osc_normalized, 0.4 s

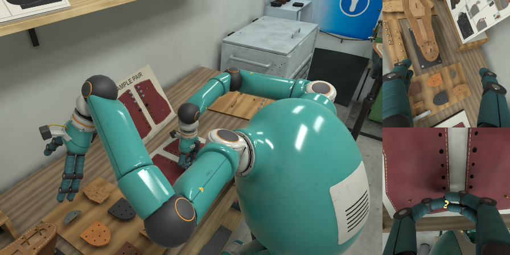R 291 195 865, 0 0 -100, 31 -95 0, 0, tips 0 -11 129, 12 6 129, -12 8 131. L 244 625 1129, 19 54 -82, 98 -7 19, 126, tips 0 75 145, 12 -74 147, -12 -74 147. Base. Camera -338 676 1611, 64 -50 -58, -62 -79 0

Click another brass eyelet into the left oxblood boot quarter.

[0.000, 0.005, -0.074, 0.000, 0.000, 0.000, 1.00, 0.000, 0.000, 0.000, 0.000, 0.000, 0.000, 0.000, 0.000, 0.000, 0.000, 0.000, 0.000, 0.000, 0.000, 0.000, -1.00, 0.000, 0.000, 0.000, 0.000, 0.000, 0.000, 0.000, 0.000, 0.000, 0.000, 0.000, 0.000]
